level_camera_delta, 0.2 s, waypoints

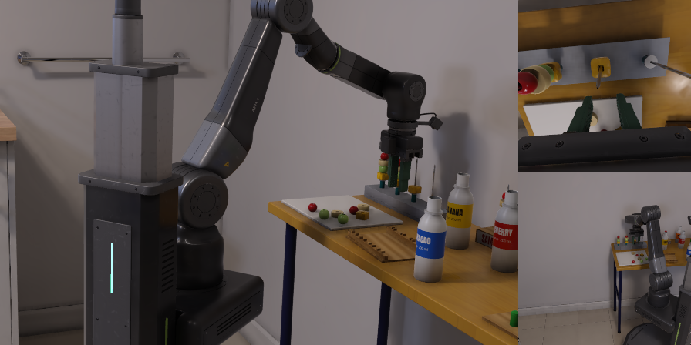R 344 457 1946, 0 100 0, 41 0 -91, 34. Base. Camera 1352, 1 22 98, 100 -4 0

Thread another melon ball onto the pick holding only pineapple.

R456501479 B500500500
